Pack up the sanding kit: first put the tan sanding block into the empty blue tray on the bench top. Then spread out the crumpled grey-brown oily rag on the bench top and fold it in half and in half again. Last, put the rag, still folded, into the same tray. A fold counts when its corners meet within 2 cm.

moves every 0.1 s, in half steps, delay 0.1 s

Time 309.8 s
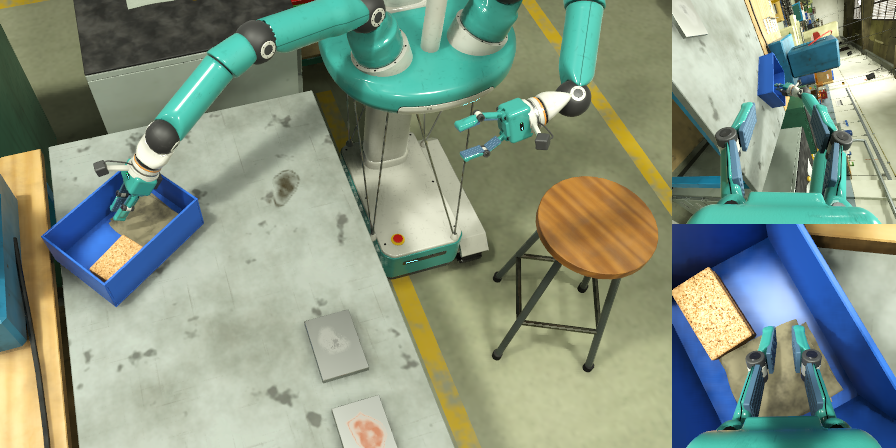C556 R378823475445580474456500590016e457757541 L565760474407517467473408528060e629726561

R506496501501500498500
hold
hold
hold
R503482504500500500508
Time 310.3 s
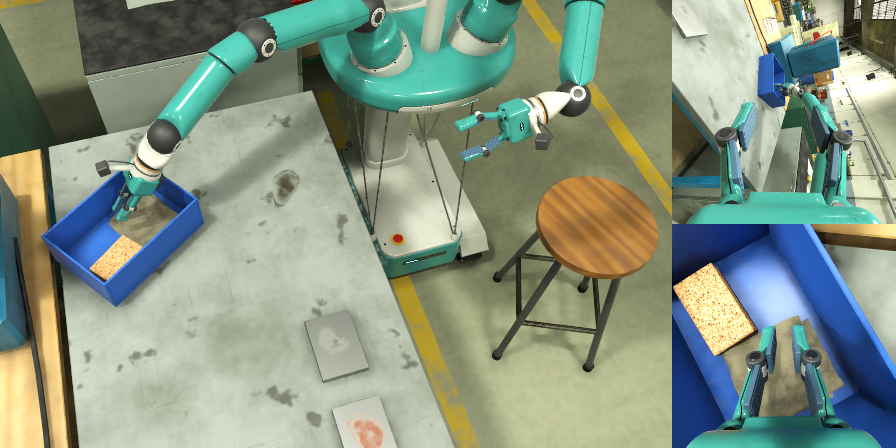C556 R380823475446580474456500590016e458755541 L565760474407517467473408528060e629726561

R505464504501500498519
R507450503
R510444502502500496526
R513440506
R515440510502498496512
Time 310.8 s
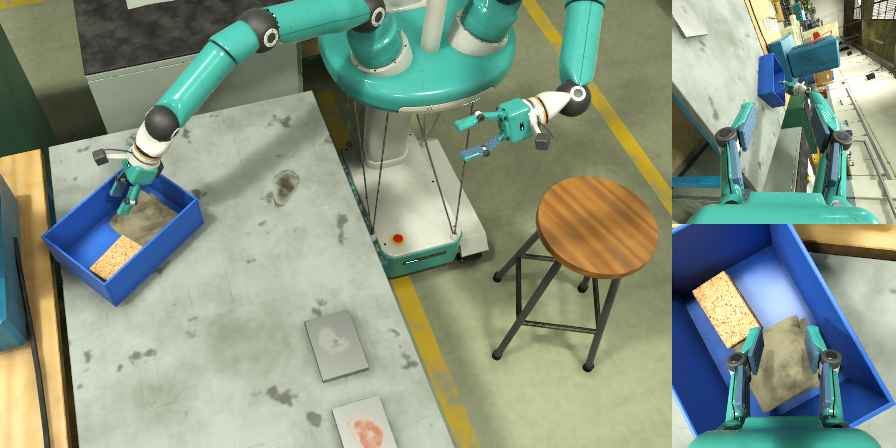C556 R381812475447581475456500590047e459750542 L565760474407517467473408528060e629726561

R517444515503498495500
R520444518503498495515
R525446523503496495500
R528446529502496496511
R528450533502498496500
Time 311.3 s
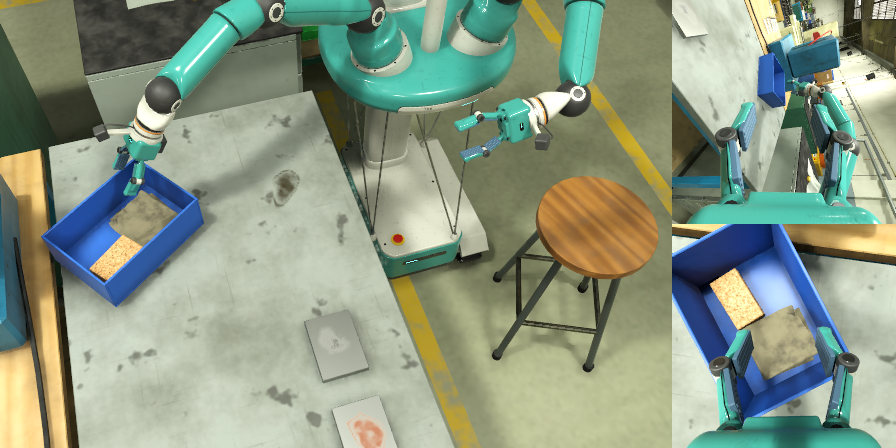C556 R387797480451584475454500589069e462737547 L565760474407517467473408528060e629726561

R530454534502498496504
R536460537502496496500
R539464539502496496500
R536472537502498496500
R529478532502498496504
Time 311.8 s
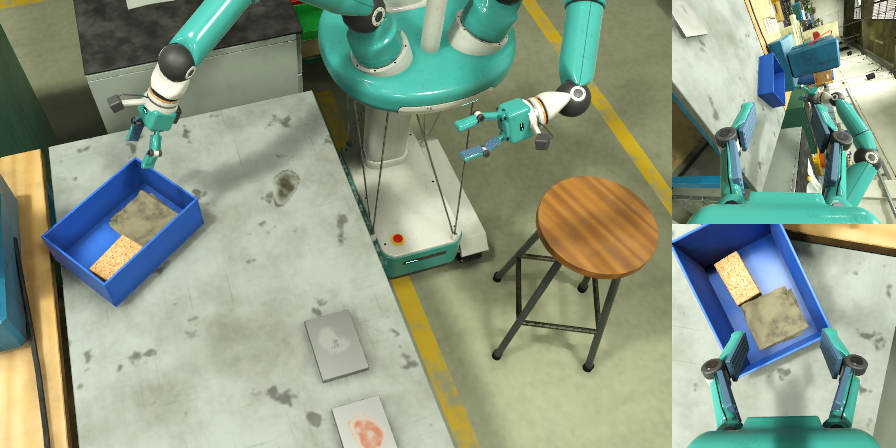C556 R397786490454585474451500587076e468722557 L565760474407517467473408528060e629726561

R521486526502498496500
R515490520
R509494513
hold
hold
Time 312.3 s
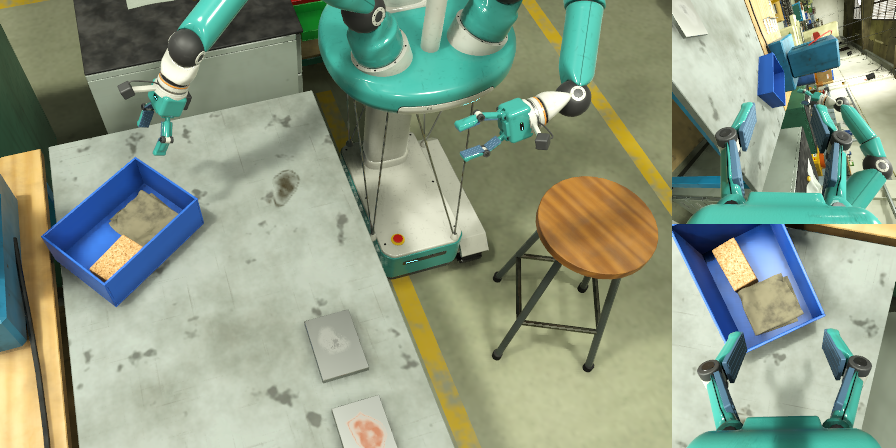C556 R402784495456586475450500587080e472715563 L565760474407517467473408528060e629726561

R498496499
hold
hold
hold
hold
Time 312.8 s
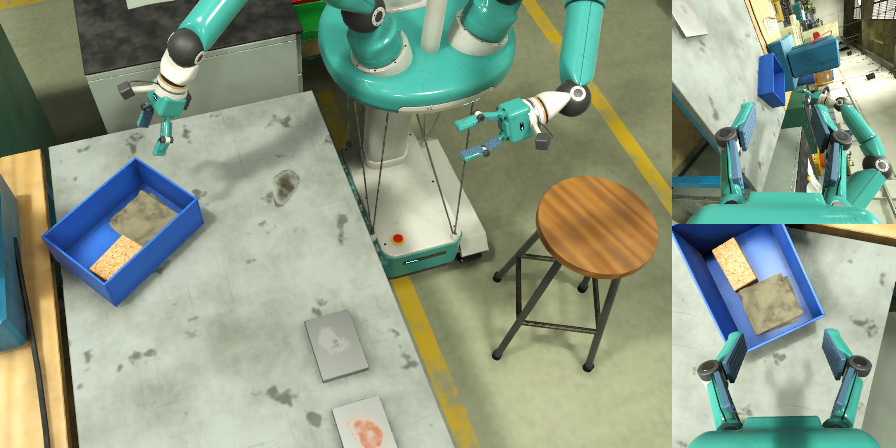C556 R401784495456586475450500587080e472715563 L565760474407517467473408528060e629726561

hold
hold
hold
hold
hold
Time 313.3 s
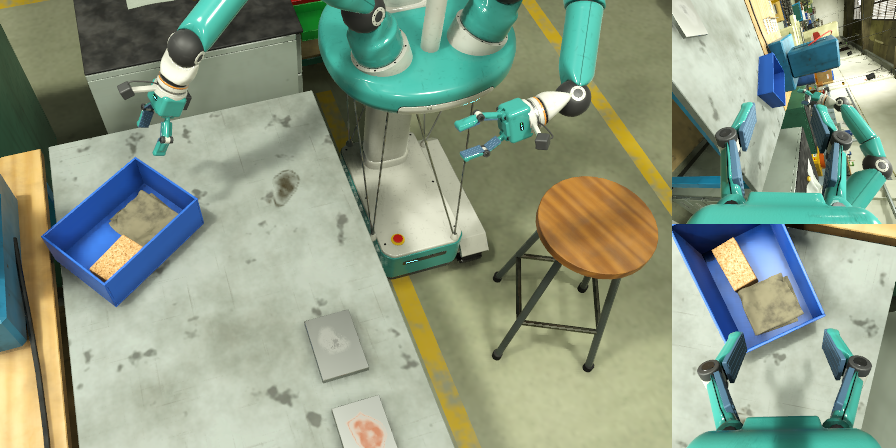C556 R401784495456586475450500587080e472715563 L565760474407517467473408528060e629726561

done
